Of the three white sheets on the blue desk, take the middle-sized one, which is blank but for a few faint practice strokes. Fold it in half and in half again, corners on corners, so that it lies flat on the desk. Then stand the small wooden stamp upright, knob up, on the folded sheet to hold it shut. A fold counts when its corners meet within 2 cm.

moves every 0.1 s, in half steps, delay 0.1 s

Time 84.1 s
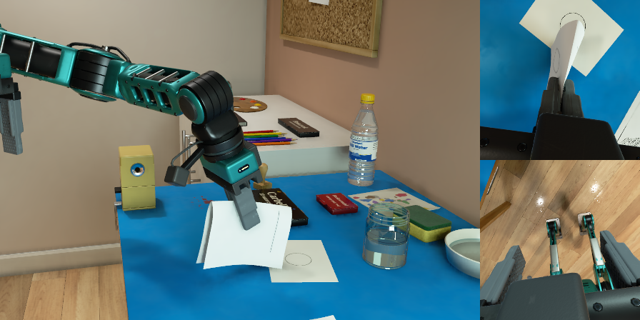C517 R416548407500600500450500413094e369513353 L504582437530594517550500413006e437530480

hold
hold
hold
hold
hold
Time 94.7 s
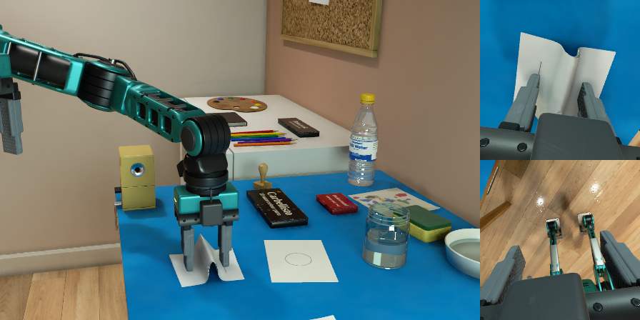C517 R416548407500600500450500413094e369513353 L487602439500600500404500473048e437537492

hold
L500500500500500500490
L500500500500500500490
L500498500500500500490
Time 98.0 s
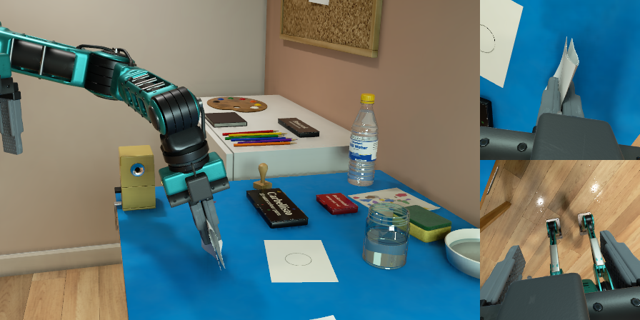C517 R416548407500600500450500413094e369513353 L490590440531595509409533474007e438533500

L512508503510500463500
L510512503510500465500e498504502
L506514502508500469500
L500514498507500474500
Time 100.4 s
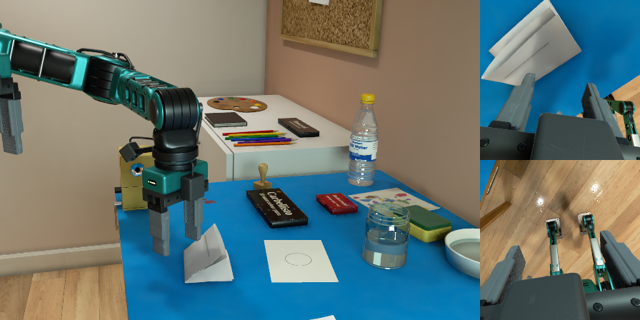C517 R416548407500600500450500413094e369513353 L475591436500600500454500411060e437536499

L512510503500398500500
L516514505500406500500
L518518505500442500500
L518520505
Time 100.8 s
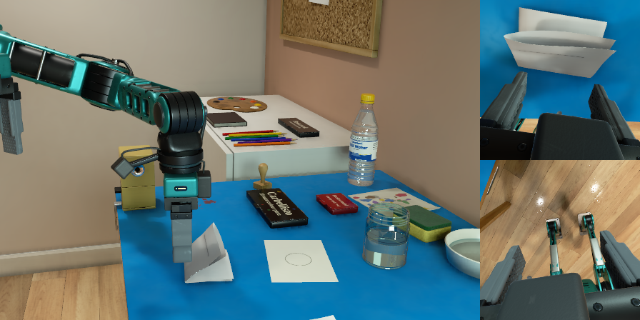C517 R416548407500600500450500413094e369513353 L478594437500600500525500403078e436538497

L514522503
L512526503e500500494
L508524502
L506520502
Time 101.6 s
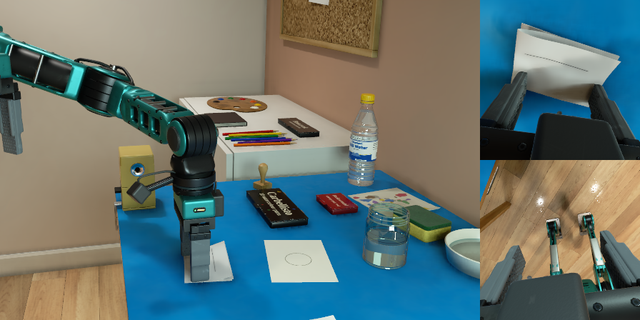C517 R416548407500600500450500413094e369513353 L482602438500600500527500404078e436540494

L502492500
L506478502
L516468505
L526468507
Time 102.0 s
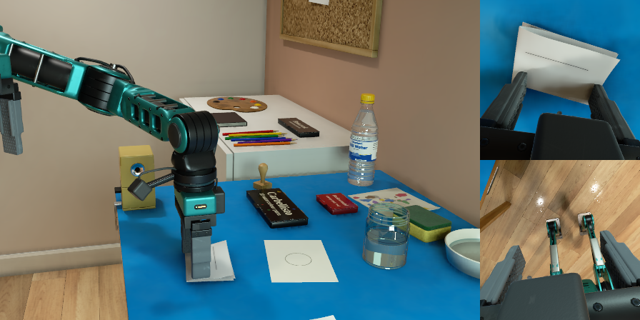C517 R416548407500600500450500413094e369513353 L483599438500600500527500404078e436538494

L533480508
L535498510
L526518507
L514532503
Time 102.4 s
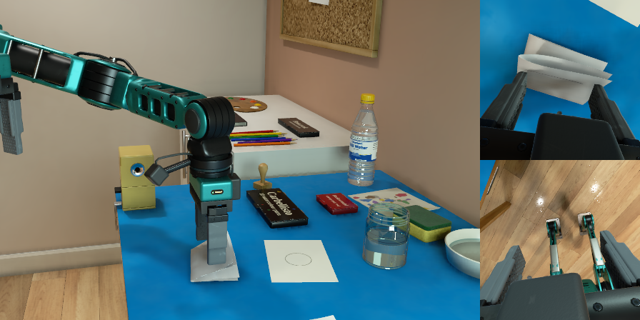C517 R416548407500600500450500413094e369513353 L490596440500600500527500404078e437536490

L506532502
L502526502
L500516500
hold
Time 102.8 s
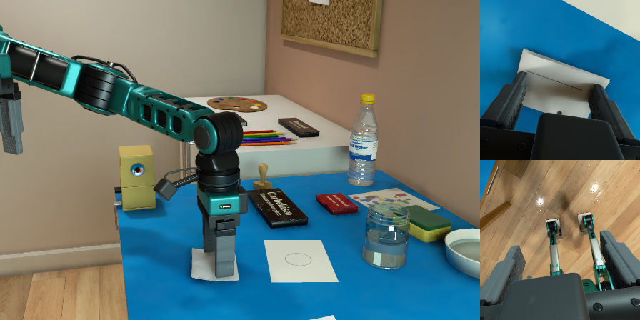C517 R416548407500600500450500413094e369513353 L491602440500600500527500404078e436538488

hold
L500486504500500500490
L503462510500500500490
L505438526502500496490
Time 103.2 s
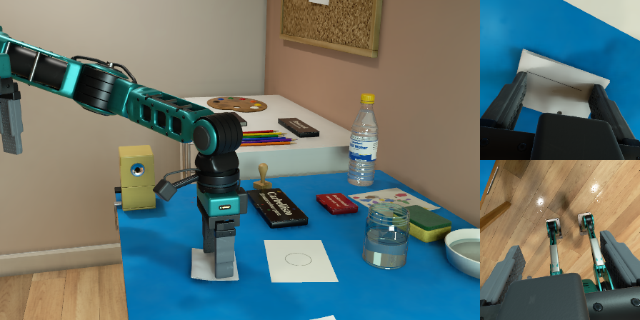C517 R416548407500600500450500413094e369513353 L492600441500600500527500404075e437537490

L509428546502500492494
L514434567501500490500e506472574
L519446581503500490500e498474578
L519460589503500488500e494480578
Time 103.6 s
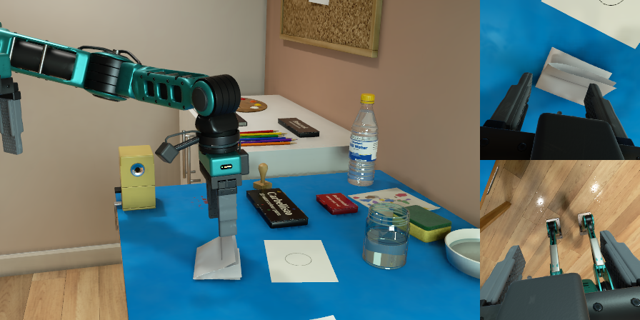C517 R416548407500600500450500413094e369513353 L494585453507600502527500404065e437531505

L519470593503500488500
L520476597505500488500
L520482597505500486500
L520488597503502486500
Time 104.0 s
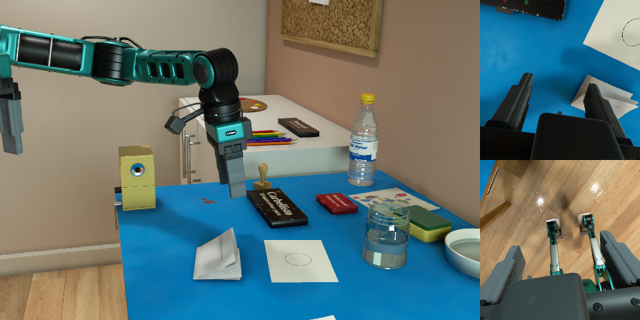C517 R416548407500600500450500413094e369513353 L498578474517598505527500404065e434528523

L520492599503502488500
L522494599503500488500
L522498597503500488500
L520502599503500488500
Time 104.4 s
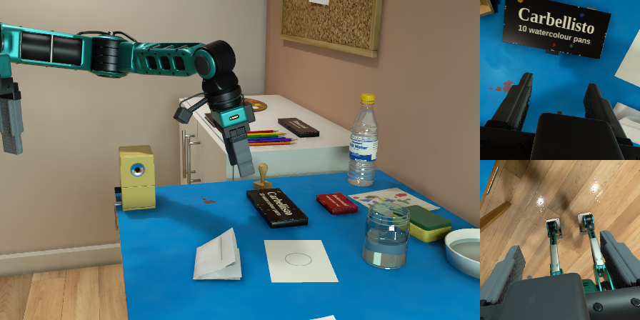C517 R416548407500600500450500413094e369513353 L503577496527596507526500403065e427527536

L520506599503500488500
L520508597503500488500
L519510595503500488500e470484538
L517512585503500490500
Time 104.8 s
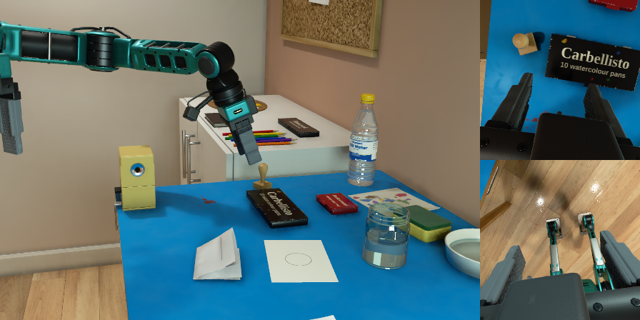C517 R416548407500600500450500413094e369513353 L507578518536593509526500403065e420524546

L514512571502500494500
L509512552502500496500
L506510536
L503504520
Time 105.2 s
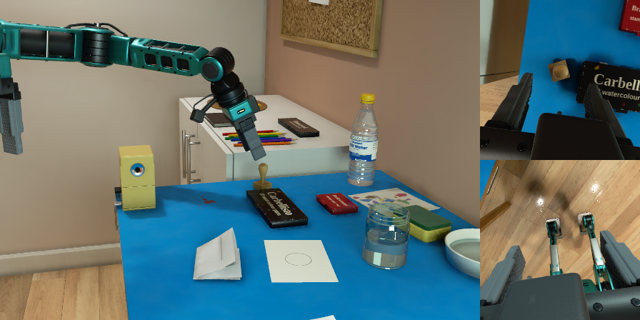C517 R416548407500600500450500413094e369513353 L510581532541591511526500403065e417523548

hold
L500500500
hold
L502504498
L510520493
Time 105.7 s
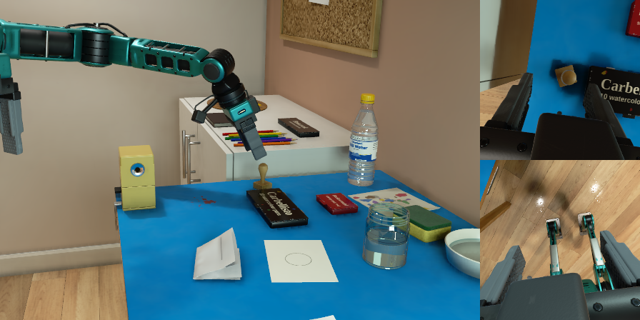C517 R416548407500600500450500413094e369513353 L510581534541591511526500403065e418524548

L517538489
L519544489
L520542495
L516534499
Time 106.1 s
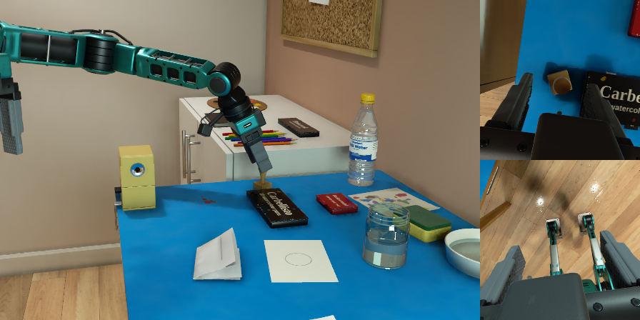C517 R416548407500600500450500413094e369513353 L514590532540591511526500403065e422528543

L512524499
L506512500
hold
hold
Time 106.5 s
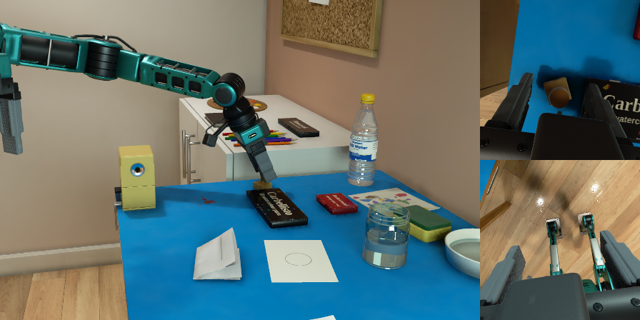C517 R416548407500600500450500413094e369513353 L516593532541591511526500403065e423530541

L500500500500500500495
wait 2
L500500500500500500505
L500500500500500500505
L500500500500500500505
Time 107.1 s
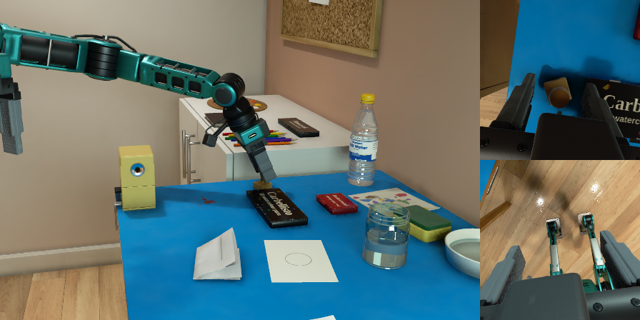C517 R416548407500600500450500413094e369513353 L516593532541591511526500403055e423530541

L500500500500500500505
L500500500500500500505
L500500500500500500505
L500500500500500500505
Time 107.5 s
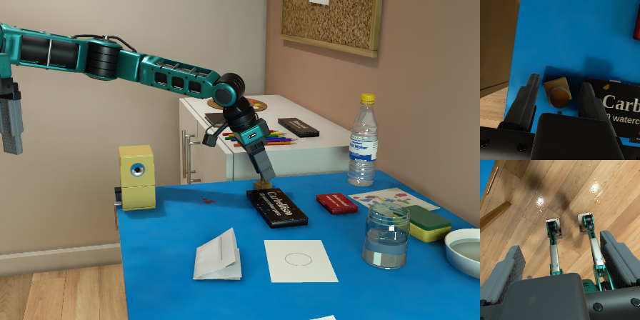C517 R416548407500600500450500413094e369513353 L516594532541591511526500403045e423530541

L500500500500500500505
L500500500500500500505
L500500500500500500505
L500500500500500500505
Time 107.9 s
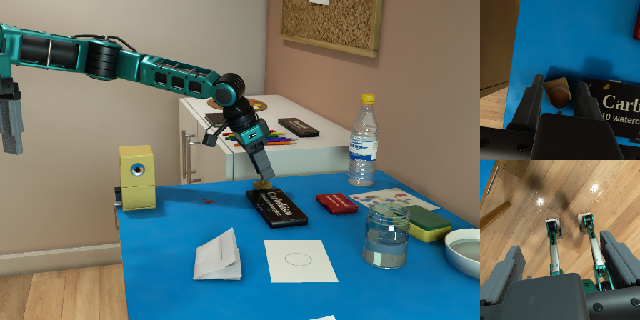C517 R416548407500600500450500413094e369513353 L516594532541591511526500403035e423530541

L500500500500500500505
L500500500500500500505
L500500500500500500505
L500500500500500500505
